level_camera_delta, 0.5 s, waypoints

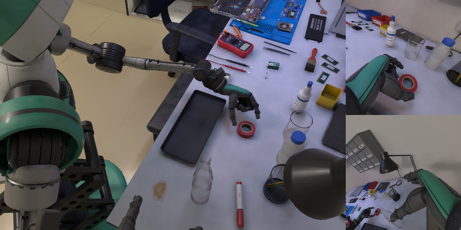R -12 516 189, 47 41 78, 86 -3 -50, 96, tips 15 -12 123, 21 106 124, 4 106 125, -13 107 122, -28 104 102. L 249 839 651, 25 65 -72, -94 -1 -34, 50, tips 15 -2 125, 15 -90 126, 6 -44 74, -10 -40 66, -21 -39 59. Camera 1636, 0 78 62, 100 0 0

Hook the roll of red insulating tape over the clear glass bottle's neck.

R500500500 L504528487501500500504t500503499i500496499m500500501r500500501l500500501
